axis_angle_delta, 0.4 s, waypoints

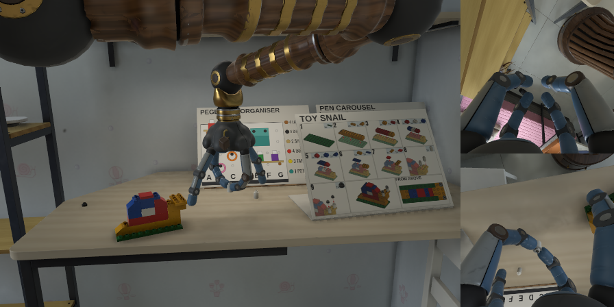R 579 -345 90, 0 0 -100, 65 76 0, 10, tips 0 -14 162, 118 0 176, 0 15 162, -117 0 176. L 386 427 295, 0 0 -100, 0 -100 0, 30, tips 0 25 178, 25 0 178, 0 -25 178, -25 0 178. Camera -227 -487 374, 96 17 -23, 17 -99 -2

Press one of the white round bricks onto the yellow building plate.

right position: -0.4 9.5 1.5; rotation: 0.02 0.01 1.00 20.0; gripper: 0.0; thumb: 0.0 0.8 -0.6; index: -0.2 0.0 0.1; middle: 0.0 -1.3 -1.0; ring: 0.1 0.0 0.0
left position: 0.1 0.0 0.0; rotation: -0.95 -0.26 -0.18 0.1; gripper: 3.0; index: 0.0 0.0 0.0; middle: 0.0 0.0 0.0; ring: 0.0 0.0 0.0
